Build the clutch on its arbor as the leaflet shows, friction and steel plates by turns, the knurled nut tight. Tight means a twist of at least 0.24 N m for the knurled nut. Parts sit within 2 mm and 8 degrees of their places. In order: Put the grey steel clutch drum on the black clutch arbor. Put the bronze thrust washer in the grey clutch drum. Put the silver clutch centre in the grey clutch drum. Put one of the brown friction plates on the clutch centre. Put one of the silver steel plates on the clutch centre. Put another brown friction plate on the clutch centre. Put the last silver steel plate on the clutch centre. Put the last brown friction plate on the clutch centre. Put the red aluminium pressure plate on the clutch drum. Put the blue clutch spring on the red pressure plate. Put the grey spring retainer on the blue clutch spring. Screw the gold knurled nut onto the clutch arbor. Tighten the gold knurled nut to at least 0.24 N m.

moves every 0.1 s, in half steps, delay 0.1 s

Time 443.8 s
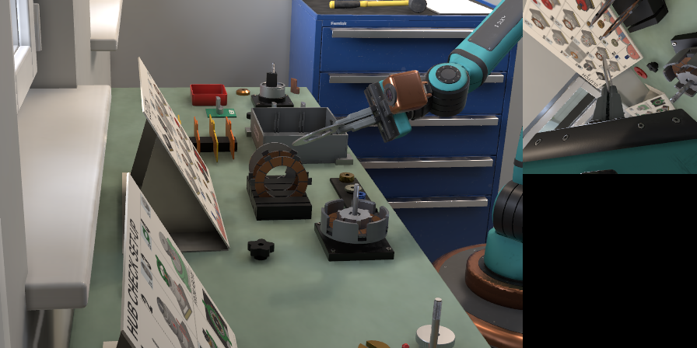C520 R541622646409526468537587466002

R571530397558462529500
R566542405554464526500
R557558416547468524500
R541576443533478517500
R523584470
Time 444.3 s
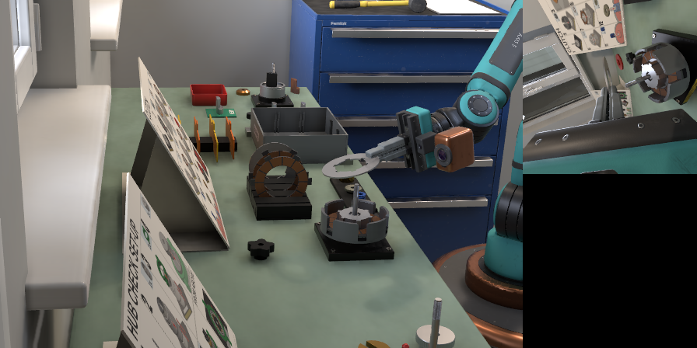C520 R553631628413524456523597508002

R509580489507494503500
R503562498
R503538501
hold
hold
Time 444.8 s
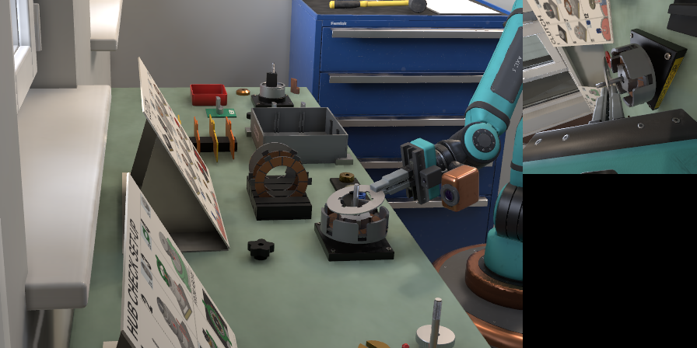C520 R554644626414524455521597511002

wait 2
R501504502
R501510502500502500500
R500516500
R500518500
R501518502
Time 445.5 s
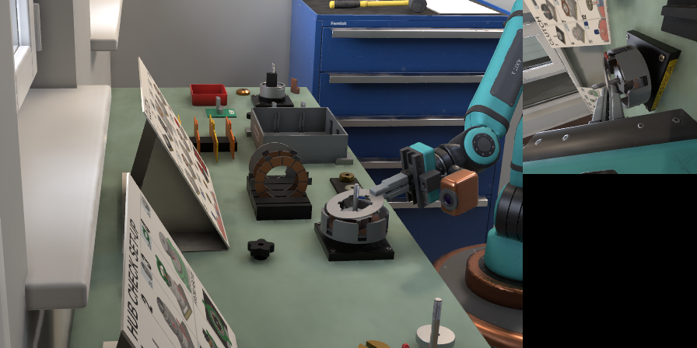C520 R554646626414525455522597511002

R502516503
hold
R503504501
hold
hold
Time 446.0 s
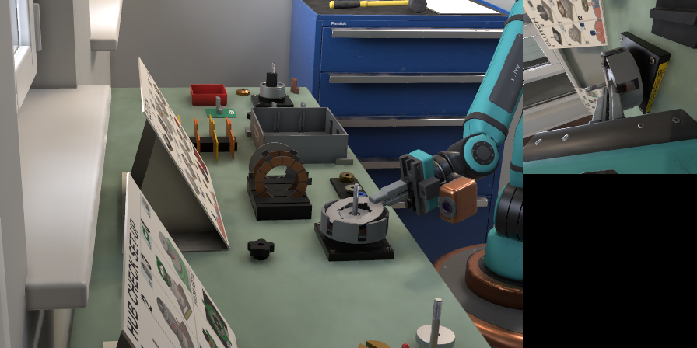C520 R554649626414525455522597511002

hold
R501496502498500501510
R501496502498500501506
hold
hold
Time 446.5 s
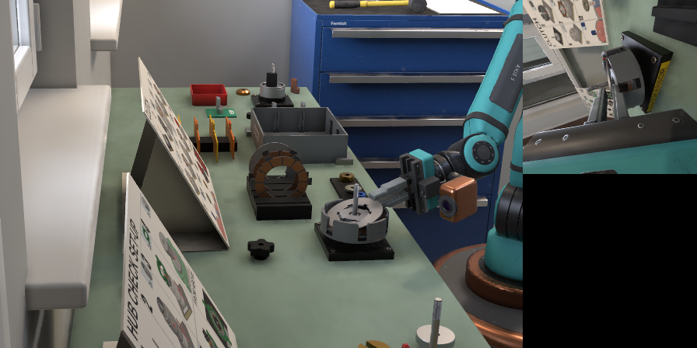C520 R554649626414524455522597511006

hold
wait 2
R514496507
R526490514
R543482524496502498500
R548472533491506494500
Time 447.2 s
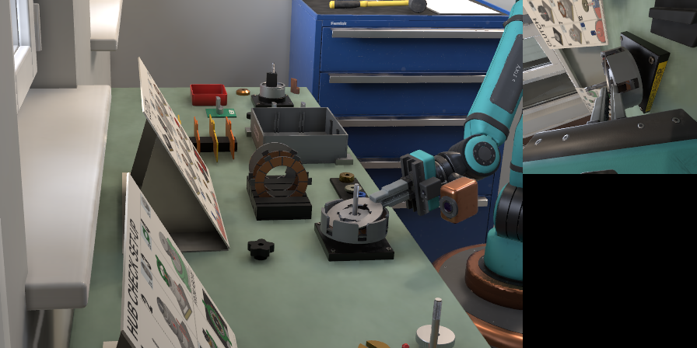C520 R556648627414524455521597511006

R531460535477518487500
R505454533464528478500
R479458533453536474500
R465468541449538471512
R456480546448538470500
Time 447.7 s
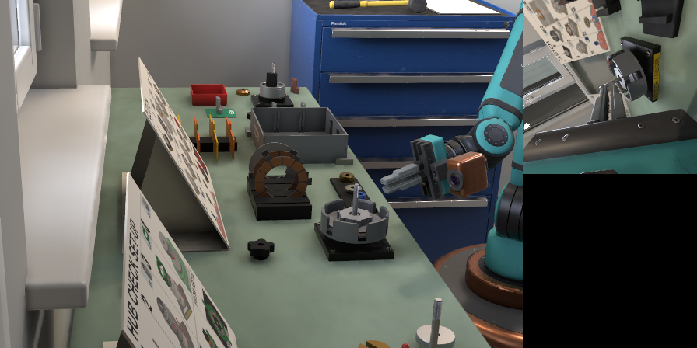C520 R559641634411527464533593486006

R452488551448538470500
R449494553448540470500
R450496555447540471500
R450500555447540471500
R450498555447540471500
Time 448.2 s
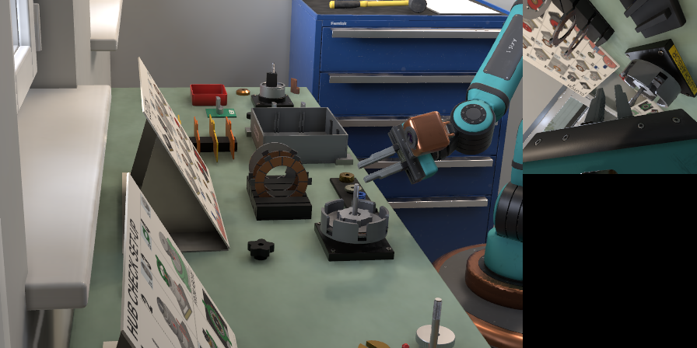C520 R548640644409536478542571444018

R450500555448540470500
R450500555448540470500
R451498552448540470500
R451498552449540471500
R452498551449538471500
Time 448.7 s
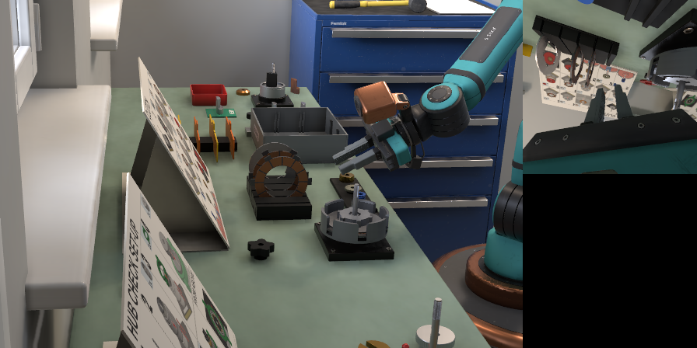C520 R537640655414549487533535412018

R456500549451536473500
R463498542458532477500
R472498531469524482500
R485498517483514490500
R494498509
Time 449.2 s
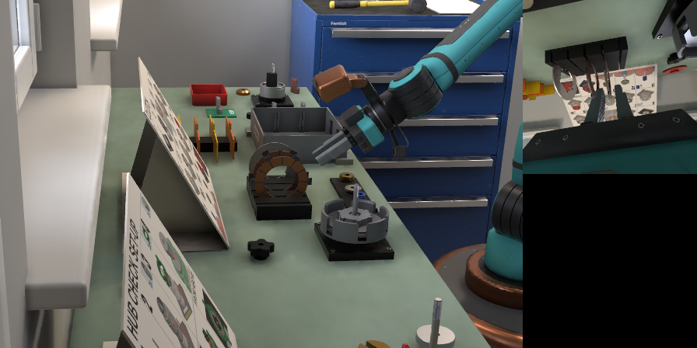C520 R529640663421560489515502401018

hold
hold
hold
R490506499
R479514497
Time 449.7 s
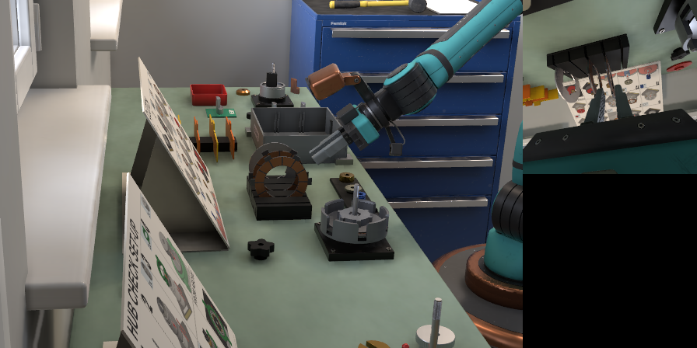C520 R528641664421561489514500401018

R469522497
R466524496
R469522497
R474518498
R483510500
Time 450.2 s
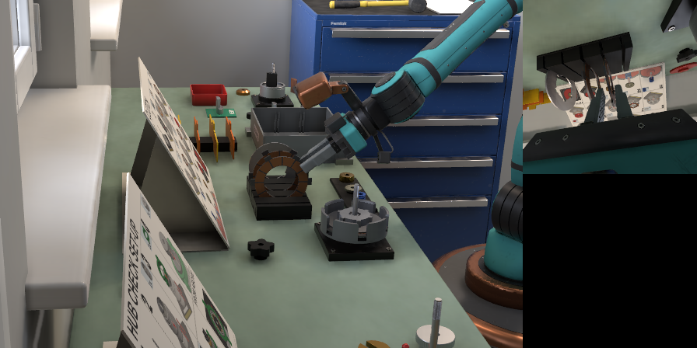C520 R521646663422561489514500401018

hold
hold
hold
R503498501498500501482
hold
hold
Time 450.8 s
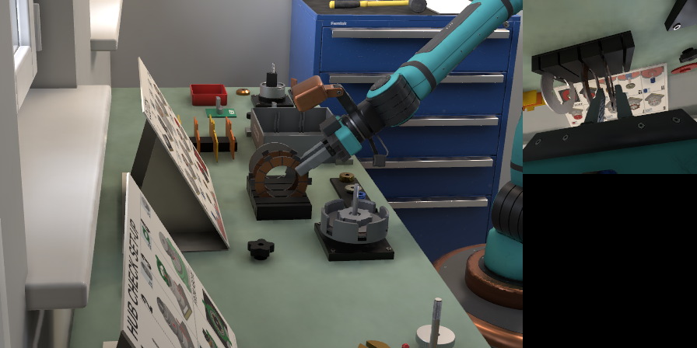C520 R520647662421561489514500401004

hold
hold
hold
R501482502
R503464501502500499500
R508438497506498501500
